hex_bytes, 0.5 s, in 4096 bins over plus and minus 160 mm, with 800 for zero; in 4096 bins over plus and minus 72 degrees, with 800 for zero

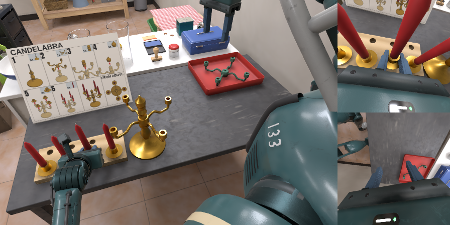R 135 282 620, 0 100 0, -60 0 80, 65. L -280 567 394, -18 57 80, 97 0 23, 27. Base. Camera 635, -2 71 70, 100 3 0

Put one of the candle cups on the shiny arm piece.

80080080080080080067F8AC80377E800800800FFE800800800
